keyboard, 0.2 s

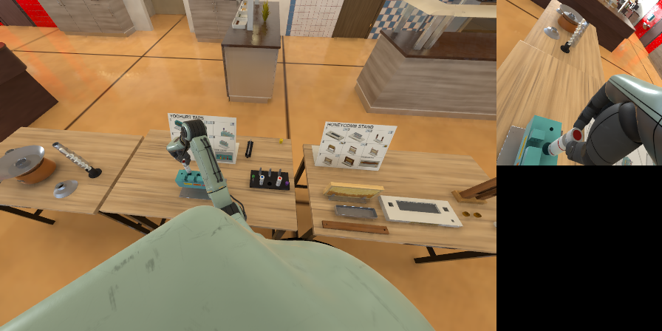R -313 647 479, 1 100 0, -91 1 42, 8, tips 19 37 148, 21 75 149, 8 54 75, -14 51 67. Base. Head 53 55. Camera 902, 0 82 57, 100 0 0

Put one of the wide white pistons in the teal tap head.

> a5 f9 s1 x8
